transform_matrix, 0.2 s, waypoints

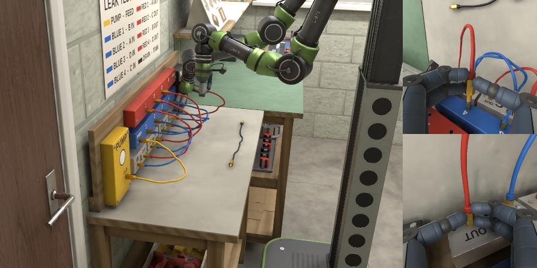R 645 -97 906, 20 34 -92, -3 94 34, 5, tips 0 -12 126, 12 9 130, -12 11 132. L 508 32 1058, 0 -50 -87, 0 87 -50, 5, tips 0 11 128, 12 -9 130, -12 -11 131. Base. Camera 213 1700 1614, 17 -90 -40, -98 -19 2
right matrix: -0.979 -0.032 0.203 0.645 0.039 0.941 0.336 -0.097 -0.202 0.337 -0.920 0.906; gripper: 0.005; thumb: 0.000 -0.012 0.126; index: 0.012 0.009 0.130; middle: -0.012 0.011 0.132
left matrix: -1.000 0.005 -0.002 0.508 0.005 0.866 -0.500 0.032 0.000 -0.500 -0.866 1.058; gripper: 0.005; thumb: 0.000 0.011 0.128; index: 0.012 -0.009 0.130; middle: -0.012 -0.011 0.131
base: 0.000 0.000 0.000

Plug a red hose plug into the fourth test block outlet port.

right matrix: -0.976 -0.032 0.214 0.650 0.042 0.941 0.336 -0.098 -0.212 0.337 -0.917 0.910; gripper: 0.000; thumb: 0.000 -0.002 0.121; index: 0.012 0.000 0.126; middle: -0.012 -0.002 0.122
left matrix: -1.000 0.005 -0.004 0.509 0.006 0.866 -0.500 0.031 0.001 -0.500 -0.866 1.058; gripper: 0.000; thumb: 0.000 0.002 0.122; index: 0.012 -0.001 0.126; middle: -0.012 0.002 0.121
base: 0.000 0.000 -0.001
